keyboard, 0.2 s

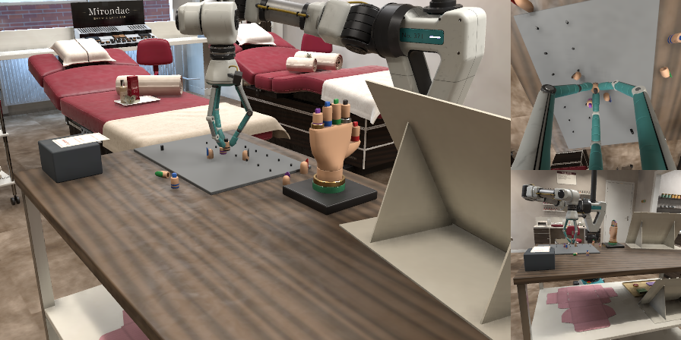R -78 371 1271, 0 100 0, -100 0 6, 12, tips 0 -14 198, 10 6 198, -10 6 198. Base. Camera 1285, -1 33 94, 100 2 0

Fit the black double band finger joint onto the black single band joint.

> d1 r15 e2 x12
